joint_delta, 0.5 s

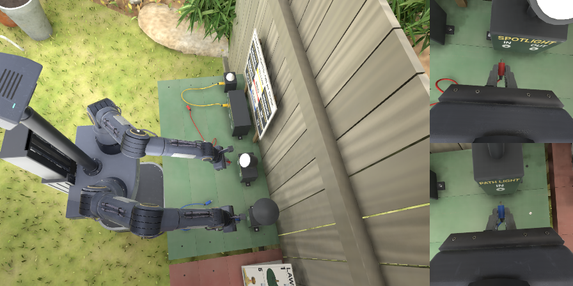R joints 8 46 -5 85 -22 17 0, 645 -300 52, 50 2 -86, 5 -100 0, 14. L joints -55 78 -57 78 45 29 1, 628 -14 55, 50 3 -87, 5 -100 0, 14. Torso joints 522. Base. Camera 471 -425 1315, 8 38 -92, 100 -9 5

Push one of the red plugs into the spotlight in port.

R500500500500500500500486 L512511500469497512508486 B500500500
